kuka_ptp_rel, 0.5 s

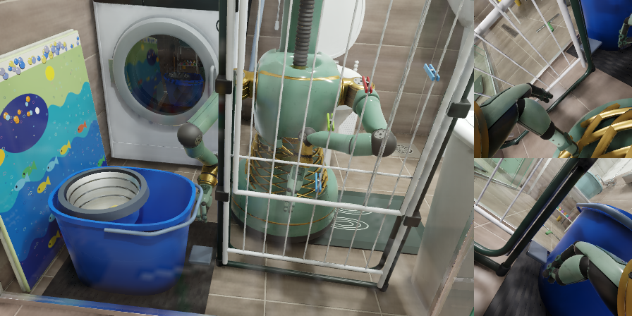R joints 65 31 4 115 -24 102 -2, 256 -262 128, 32 5 -95, 92 -25 30, 0, tips 11 45 100, 17 35 102, 4 33 99. L joints 77 13 67 133 45 86 -55, 221 0 230, -35 -6 -93, -94 8 35, 81, tips 13 10 103, 18 -89 104, 3 -89 105. Torso joints 92. Camera 1219 -108 895, -88 -5 -48, -9 99 5

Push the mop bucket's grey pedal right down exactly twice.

R: PTP_REL {A1 4.74, A2 10.62, A3 -16.04, A4 7.67, A5 -11.35, A6 -0.74, A7 10.26}
R: SET_thumb({thumb_x -1.5, thumb_y -8.2, thumb_z 7.0})
R: SET_index({index_x 1.3, index_y 8.2, index_z 5.4})
R: SET_middle({middle_x -1.0, middle_y 7.5, middle_z 3.3})
L: PTP_REL {A1 0.00, A2 0.02, A3 0.01, A4 -0.04, A5 0.01, A6 -0.06, A7 -0.05}
